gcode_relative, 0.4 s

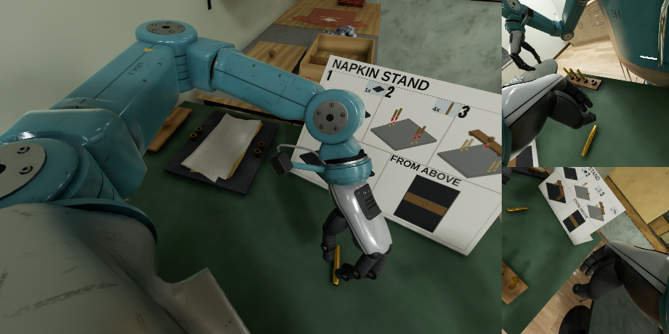R 475 -228 167, 0 0 -100, 76 65 0, 30, tips 15 25 124, 21 69 126, 4 70 125. L 349 101 116, -20 0 -98, 2 100 -1, 12, tips 15 -33 124, 21 -60 125, 4 -61 125. Base. Head 52 46. Camera 153 63 481, 43 55 -72, 79 -62 0

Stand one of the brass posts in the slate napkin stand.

T1 G91 G1 X0.0 Y0.0 Z0.0 A0.0 B0.0 C0.0 S29.8
T2 G91 G1 X20.8 Y0.5 Z-10.4 A0.1 B11.0 C11.0 S23.0
T2 M100 (thumb) -0.5 5.5 -0.2
T2 M100 (index) 0.2 -5.5 -0.7
T2 M100 (middle) 0.0 -5.2 -0.5
